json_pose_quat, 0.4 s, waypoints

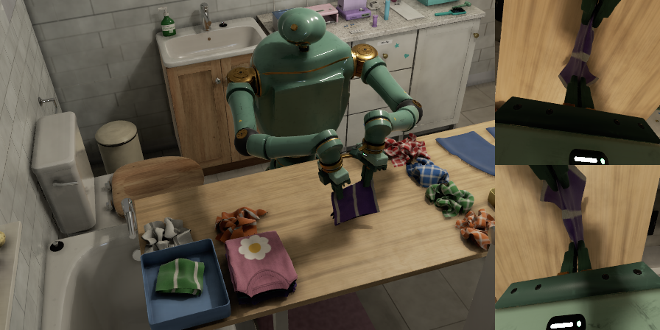R 609 -65 146, 3 20 -98, 98 17 7, 4. L 588 36 152, 10 -16 -98, -98 -17 -7, 3. Base. Camera 1736 -584 1243, -77 16 -62, 26 96 -7
{"right": {"position": [0.609, -0.065, 0.146], "rotation": [0.050, -0.639, -0.763, -0.087], "gripper": 0.004}, "left": {"position": [0.588, 0.036, 0.152], "rotation": [0.030, 0.760, -0.642, 0.091], "gripper": 0.003}, "base": [0.000, 0.000, 0.000]}

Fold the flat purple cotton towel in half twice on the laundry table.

{"right": {"position": [0.621, -0.062, 0.142], "rotation": [0.011, -0.631, -0.764, -0.134], "gripper": 0.005}, "left": {"position": [0.601, 0.038, 0.146], "rotation": [-0.017, 0.754, -0.644, 0.128], "gripper": 0.004}}
